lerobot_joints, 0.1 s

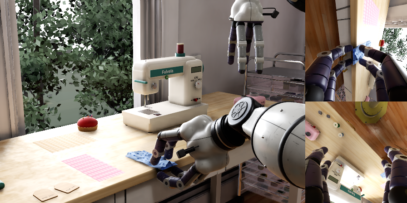R joints 124 15 -89 92 -58 97 141, 571 0 1016, 0 0 -100, -48 88 0, 202, tips 29 -117 235, 29 116 235, -29 116 235, -29 -116 235. L joints 117 96 -121 141 -132 43 46, 640 479 768, 79 -23 -57, 55 -16 82, 20, tips 29 22 235, 29 -24 235, -29 -25 234, -29 24 235. Torso joints 385. Camera 139 1418 1209, 49 -84 -23, -86 -50 0
{"right_j1.pos": 124.5, "right_j2.pos": 14.8, "right_j3.pos": -89.5, "right_j4.pos": 91.6, "right_j5.pos": -58.1, "right_j6.pos": 97.5, "right_j7.pos": 140.6, "right_grip.pos": 100, "right_thumb_x.pos": 29.5, "right_thumb_y.pos": -116.6, "right_thumb_z.pos": 234.6, "right_index_x.pos": 29.5, "right_index_y.pos": 116.4, "right_index_z.pos": 234.7, "right_middle_x.pos": -29.5, "right_middle_y.pos": 116.4, "right_middle_z.pos": 234.7, "right_ring_x.pos": -29.5, "right_ring_y.pos": -116.4, "right_ring_z.pos": 234.7, "left_j1.pos": 117.4, "left_j2.pos": 95.8, "left_j3.pos": -120.5, "left_j4.pos": 140.7, "left_j5.pos": -131.7, "left_j6.pos": 43.3, "left_j7.pos": 45.9, "left_grip.pos": 10, "left_thumb_x.pos": 29.3, "left_thumb_y.pos": 21.6, "left_thumb_z.pos": 234.9, "left_index_x.pos": 29.5, "left_index_y.pos": -24.2, "left_index_z.pos": 234.5, "left_middle_x.pos": -29.5, "left_middle_y.pos": -25.4, "left_middle_z.pos": 234.3, "left_ring_x.pos": -29.5, "left_ring_y.pos": 23.6, "left_ring_z.pos": 234.5, "t1.pos": 384.7}

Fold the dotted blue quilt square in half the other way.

{"right_j1.pos": 124.5, "right_j2.pos": 14.8, "right_j3.pos": -89.5, "right_j4.pos": 91.5, "right_j5.pos": -58.1, "right_j6.pos": 97.5, "right_j7.pos": 140.5, "right_grip.pos": 100, "right_thumb_x.pos": 29.5, "right_thumb_y.pos": -116.6, "right_thumb_z.pos": 234.7, "right_index_x.pos": 29.5, "right_index_y.pos": 116.3, "right_index_z.pos": 234.7, "right_middle_x.pos": -29.5, "right_middle_y.pos": 116.3, "right_middle_z.pos": 234.7, "right_ring_x.pos": -29.5, "right_ring_y.pos": -116.3, "right_ring_z.pos": 234.7, "left_j1.pos": 116.9, "left_j2.pos": 96.0, "left_j3.pos": -119.5, "left_j4.pos": 140.9, "left_j5.pos": -130.9, "left_j6.pos": 43.7, "left_j7.pos": 45.3, "left_grip.pos": 5, "left_thumb_x.pos": 29.3, "left_thumb_y.pos": 15.5, "left_thumb_z.pos": 234.9, "left_index_x.pos": 29.5, "left_index_y.pos": -19.2, "left_index_z.pos": 234.5, "left_middle_x.pos": -29.5, "left_middle_y.pos": -21.4, "left_middle_z.pos": 234.3, "left_ring_x.pos": -29.5, "left_ring_y.pos": 18.6, "left_ring_z.pos": 234.5, "t1.pos": 384.2}
